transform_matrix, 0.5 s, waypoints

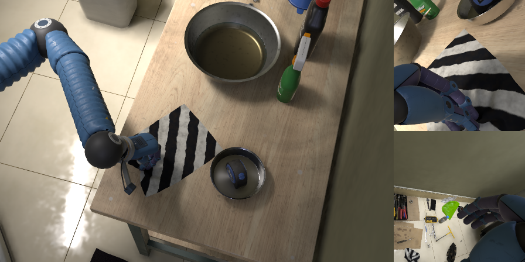R 688 103 1106, 0 0 -100, 100 0 0, 116, tips 15 -27 139, 23 111 142, 6 111 142, -11 112 137. L 312 819 895, 0 -4 -100, 17 -98 4, 0, tips 14 -30 144, 23 -43 142, 5 -43 142, -10 -42 138. Camera 746 693 2107, -35 22 -91, 47 88 4
right matrix: -0.001 1.000 -0.003 0.688 1.000 0.001 -0.002 0.103 -0.002 -0.003 -1.000 1.106; gripper: 0.116; thumb: 0.015 -0.027 0.139; index: 0.023 0.111 0.142; middle: 0.006 0.111 0.142; ring: -0.011 0.112 0.137
left matrix: 0.985 0.174 0.001 0.312 0.174 -0.984 -0.040 0.819 -0.006 0.040 -0.999 0.895; gripper: 0.000; thumb: 0.014 -0.030 0.144; index: 0.023 -0.043 0.142; middle: 0.005 -0.043 0.142; ring: -0.010 -0.042 0.138

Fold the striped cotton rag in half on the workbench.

right matrix: -0.001 1.000 -0.003 0.688 1.000 0.001 -0.003 0.103 -0.003 -0.003 -1.000 1.106; ring: -0.011 0.111 0.137
left matrix: 0.986 0.169 0.018 0.309 0.169 -0.981 -0.090 0.831 0.002 0.091 -0.996 0.914; thumb: 0.016 -0.044 0.143; index: 0.021 -0.035 0.139; middle: 0.005 -0.039 0.140
